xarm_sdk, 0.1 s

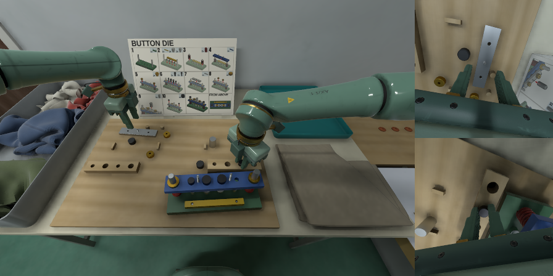R 440 -107 60, 0 0 -100, -84 -54 0, 16. L 602 273 83, 0 0 -100, 100 -9 0, 42. Base. Head 0 50. Camera 173 0 498, 64 0 -77, 0 -100 0
right.set_servo_cartesian([440.2, -107.4, 59.6, -180.0, -0.1, -57.1])
right.set_gripper_position(127)
left.set_servo_cartesian([602.3, 272.8, 83.4, 180.0, -0.1, 84.6])
left.set_gripper_position(326)
base.move(0.0, 0.0, 0.0)
head.move(-0.1, 50.1)

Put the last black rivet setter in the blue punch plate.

right.set_servo_cartesian([439.7, -106.3, 63.1, -179.9, -0.1, -57.0])
right.set_gripper_position(0)
left.set_servo_cartesian([602.2, 272.8, 83.4, 180.0, -0.1, 84.6])
head.move(-0.2, 50.1)
